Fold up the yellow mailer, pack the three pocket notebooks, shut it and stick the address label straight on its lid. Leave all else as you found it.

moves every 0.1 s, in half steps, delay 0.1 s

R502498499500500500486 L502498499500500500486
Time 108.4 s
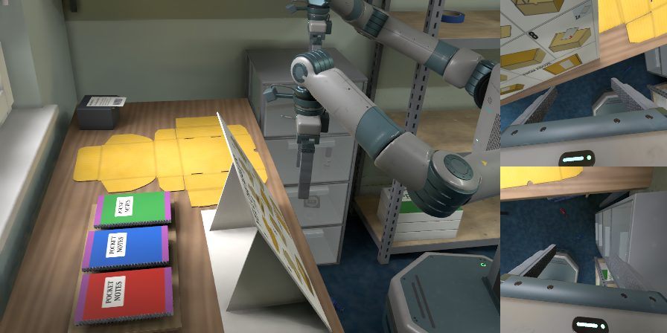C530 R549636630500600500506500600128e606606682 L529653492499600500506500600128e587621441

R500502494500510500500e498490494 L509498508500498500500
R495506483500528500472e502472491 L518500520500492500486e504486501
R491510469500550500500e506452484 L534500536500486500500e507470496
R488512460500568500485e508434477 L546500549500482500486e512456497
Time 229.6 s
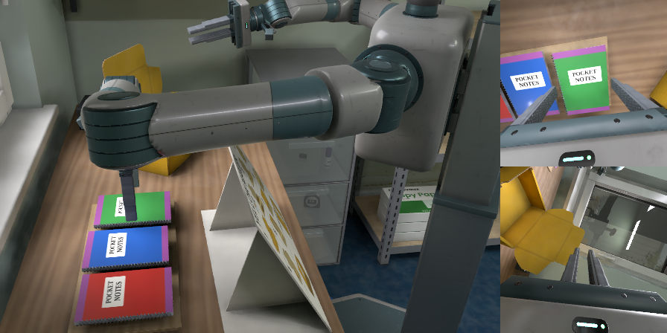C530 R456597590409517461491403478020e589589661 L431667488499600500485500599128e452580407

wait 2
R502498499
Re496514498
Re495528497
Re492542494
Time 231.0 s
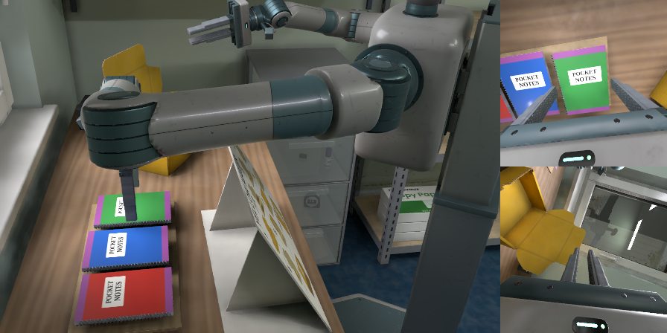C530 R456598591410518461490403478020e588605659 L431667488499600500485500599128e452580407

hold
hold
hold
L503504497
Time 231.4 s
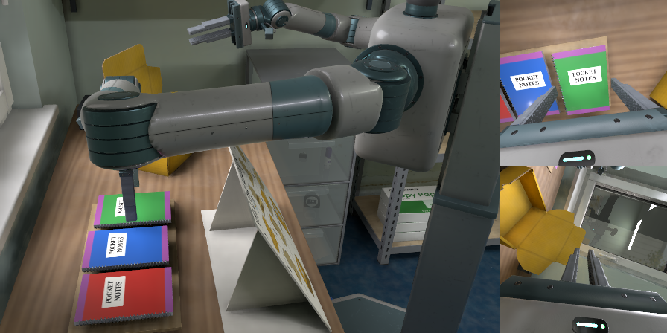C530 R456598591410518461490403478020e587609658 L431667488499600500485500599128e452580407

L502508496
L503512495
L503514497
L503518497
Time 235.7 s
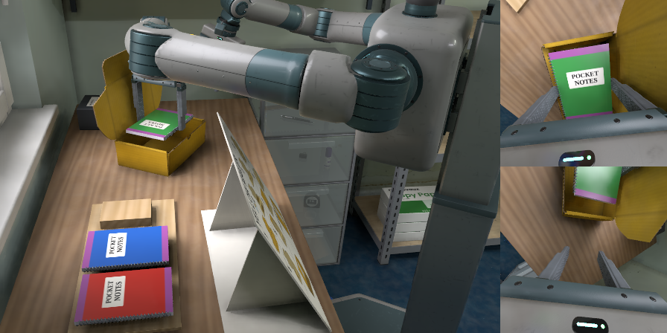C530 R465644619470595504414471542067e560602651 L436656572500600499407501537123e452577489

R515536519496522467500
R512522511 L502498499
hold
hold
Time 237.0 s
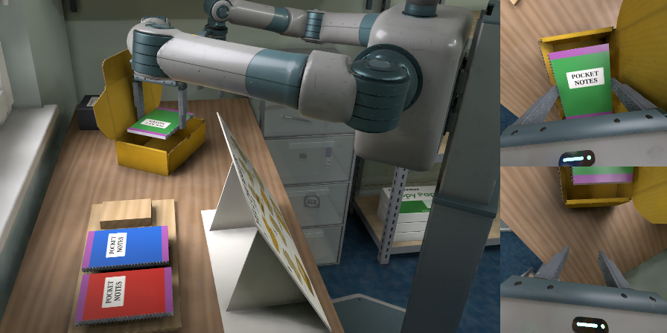C530 R468651623490599503417490554070e553602647 L436657574500600500407500536123e452577490

L501522494
L501550494498502501500
L501574494
L502584496
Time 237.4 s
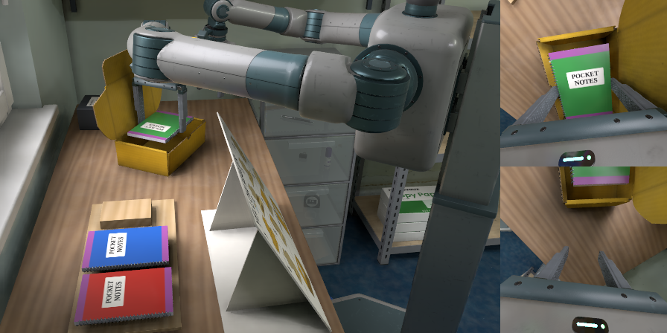C530 R468651623490599503417490554070e553602647 L436661574500600499407500536123e452579490

L503586495
L505584496
L502568496
L503550497503500500514
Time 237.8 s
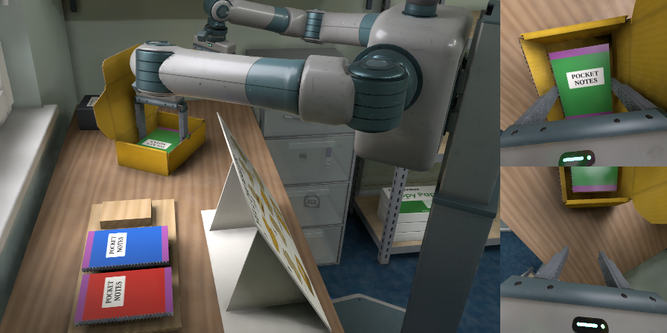C530 R468651623490599503417490554070e553602647 L436675573500600499407500537123e453587492

L500526497
hold
hold
hold
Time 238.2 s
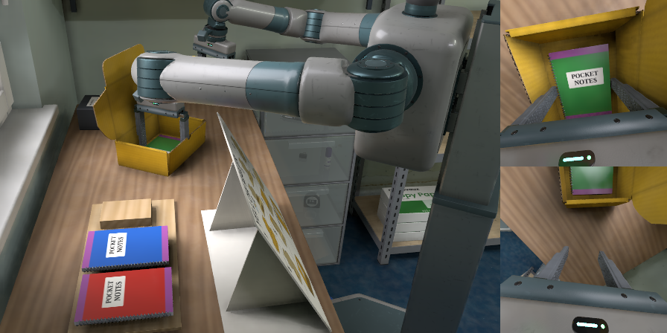C530 R468651623490599503417490554070e553602647 L436679573500600500407500537127e453591492

hold
L502470499
L502436499
L503396497
L504378486500502500500
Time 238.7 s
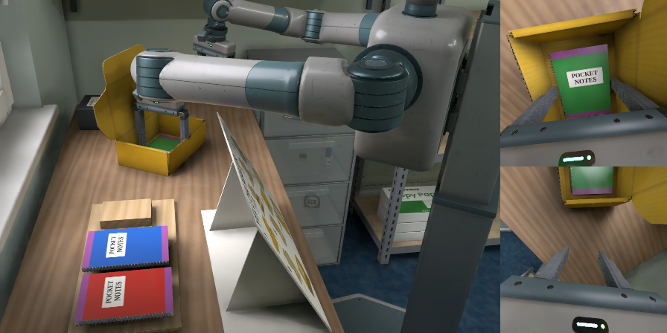C530 R468651623490599503417490554070e553602647 L436676573500600500407500536128e453589491

L503384456500510500500
L502406421500520500500
L501440385500530500500e467454387
L502466361499536498500
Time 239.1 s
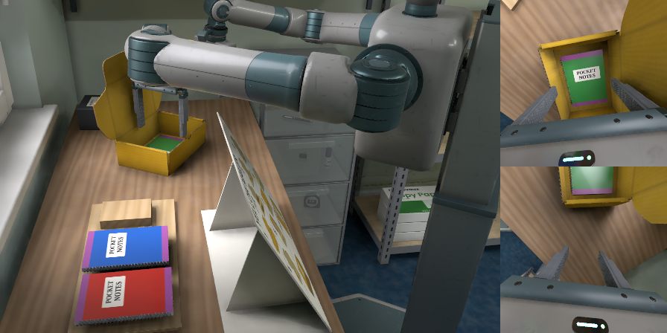C530 R468651623490599503417490554070e553602647 L436659569499600500408499540128e450579484

L502484351499538498500
L502494348499540498500
L499498348499540498500
L499498348499540498500
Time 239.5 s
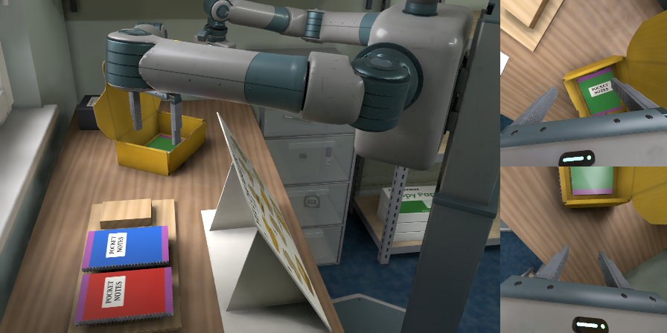C530 R468651622490599503417490554070e553602647 L436655547499600500418499558128e445574463

L501500347499540498500
L503500347497540500500
L505504346497540500500
L506508347497540500500e525504363
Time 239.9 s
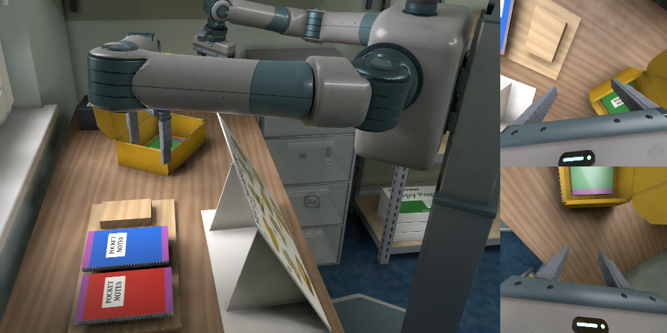C530 R468651622490599503417490554070e553602647 L435655524499600500433499574128e444574439

R502498499 L503510347499540498500e533502361
L502510345499540498500
L502510345499538498500
L505510346499538498500
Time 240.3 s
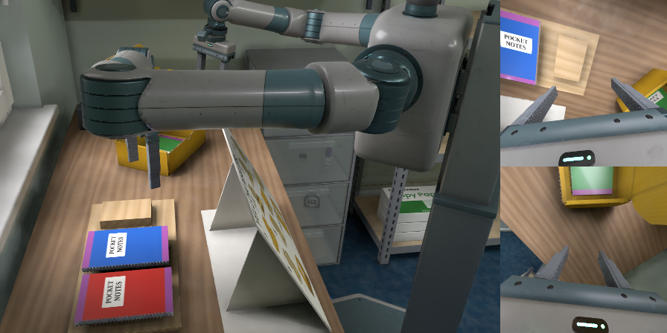C530 R467651622490599503417490554070e553602647 L435656500499600500450499587128e449574416

L504512344499538498500
L502514345497538500500
L502522348497536500500e572514383
L503532355497530500500
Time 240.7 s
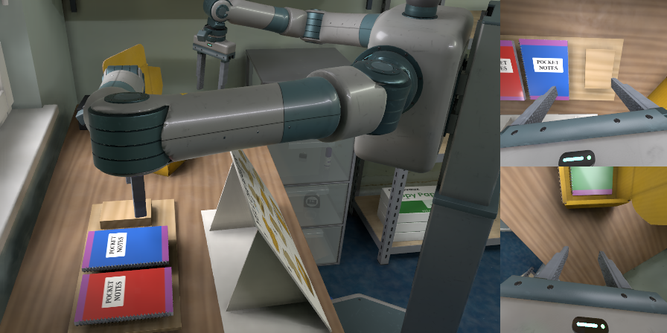C530 R467651622490599503417490554070e553602647 L435658476499600500470499595128e458577394

L505540377500522500500
L504542404
L503530438
hold
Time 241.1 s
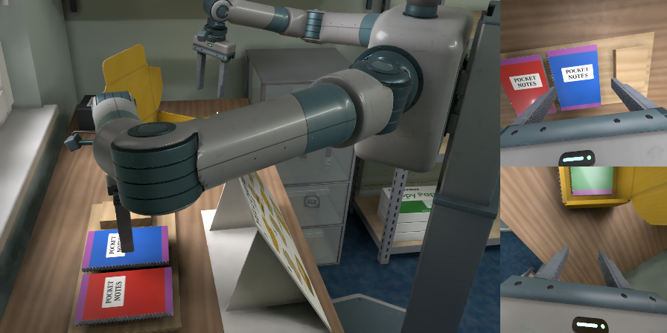C530 R467651622490599503417490554070e553602647 L435664455499600501483499599128e469580379

hold
L503500497497500500500
hold
hold
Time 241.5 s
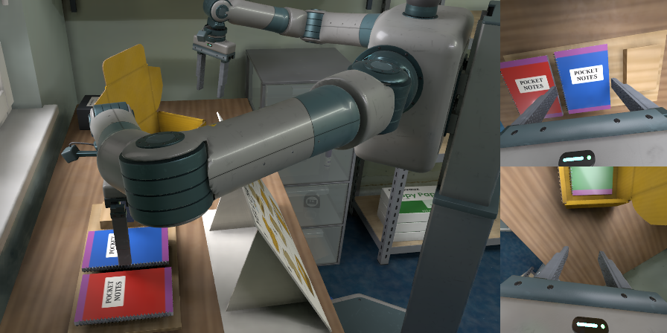C530 R467651622490599503417490554070e553602647 L435666451499600500484500599128e472581376

L500504503
L497512505498502501500
L497516505
L498518504
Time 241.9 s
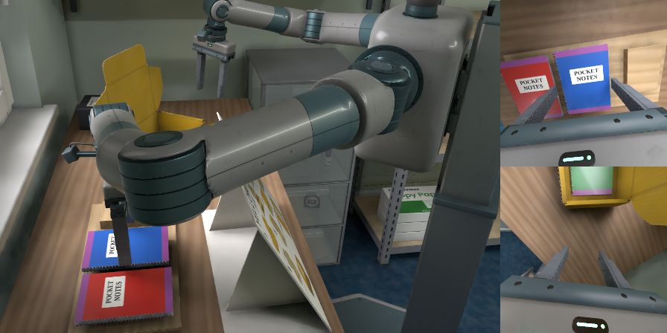C530 R467651622490599503417490554070e553602647 L435667452500600499484501599128e471581377

L501518504
L503520503
L504520502
L503516500
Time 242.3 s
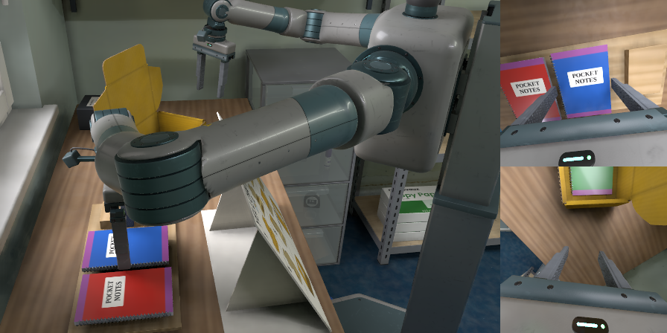C530 R467651622490599503417490554070e553602647 L434670452499600499485501599128e470582378

L503510500
hold
hold
L501498502500500500472
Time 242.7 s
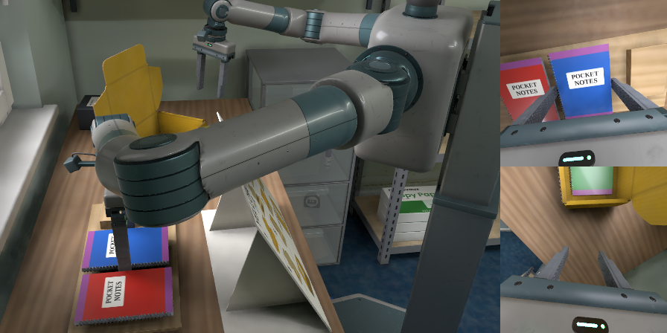C530 R467651622490599503417490554070e553602647 L434673452499600499485501599128e470583378

hold
hold
hold
hold
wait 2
